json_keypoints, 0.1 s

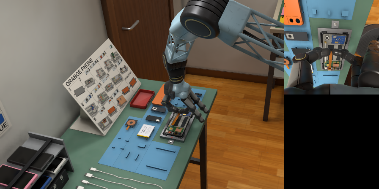R 694 -254 44, -2 0 -100, -100 4 2, 3, tips 0 -15 158, 30 116 164, 0 11 161, -30 111 168. Camera 310 882 1034, 36 -73 -59, -93 -36 -12
{"arm": {"points": [696.7, -254.2, 164.1, 705.8, -254.3, 43.9, 682.5, -253.4, 44.4], "thumb": [0.0, -15.4, 158.2], "index": [30.3, 116.4, 164.2], "middle": [0.0, 11.2, 160.6], "ring": [-30.3, 110.7, 167.8]}}

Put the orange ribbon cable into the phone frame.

{"arm": {"points": [680.4, -269.8, 152.9, 687.1, -270.1, 32.7, 667.1, -269.3, 33.2], "thumb": [0.0, -13.4, 157.4], "index": [30.3, 116.8, 164.1], "middle": [0.0, 7.8, 159.0], "ring": [-30.3, 110.3, 168.1]}}
